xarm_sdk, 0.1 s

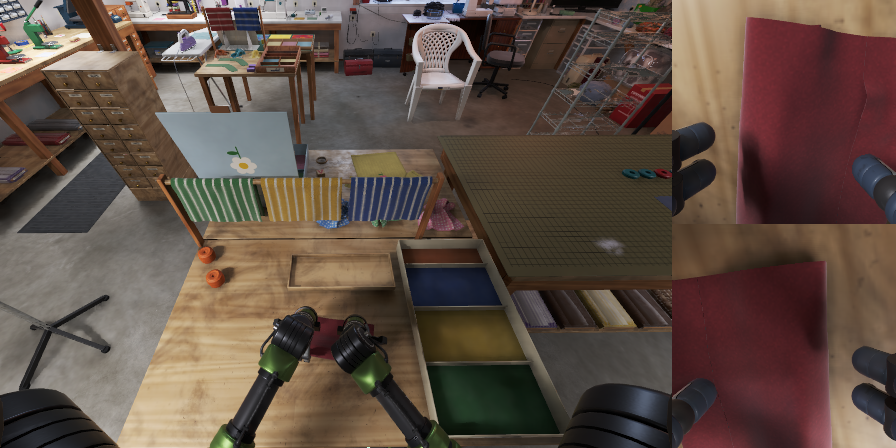R 366 -50 52, 1 0 -100, -99 16 -1, 77, tips 0 -48 145, 12 47 147, -12 46 146. L 388 84 51, 0 0 -100, 99 -16 0, 78, tips 0 48 145, 12 -47 146, -12 -47 146. Base. Head 0 48. Camera 110 0 881, 67 0 -74, 0 -100 0
right.set_servo_cartesian([365.7, -50.2, 52.0, -179.5, -0.1, -99.2])
right.set_gripper_position(520)
right.move_thumb(0.0, -47.8, 145.3)
right.move_index(11.5, 46.6, 146.7)
right.move_middle(-11.5, 46.4, 146.5)
left.set_servo_cartesian([387.8, 83.8, 51.4, -179.9, 0.0, 80.8])
left.set_gripper_position(524)
left.move_thumb(0.0, 48.1, 145.4)
left.move_index(11.5, -46.9, 146.4)
left.move_middle(-11.5, -46.5, 146.5)
base.move(0.0, 0.0, 0.0)
head.move(-0.1, 47.9)

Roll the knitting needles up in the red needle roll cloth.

right.set_servo_cartesian([358.1, -49.1, 48.6, -180.0, -0.2, -99.6])
right.set_gripper_position(523)
right.move_thumb(0.0, -48.1, 145.3)
right.move_index(11.5, 46.9, 146.7)
right.move_middle(-11.5, 46.7, 146.5)
left.set_servo_cartesian([381.6, 84.2, 47.6, -179.8, 0.1, 80.3])
left.set_gripper_position(527)
left.move_thumb(0.0, 48.4, 145.4)
left.move_index(11.5, -47.3, 146.4)
left.move_middle(-11.5, -47.4, 146.4)
head.move(-0.3, 48.0)
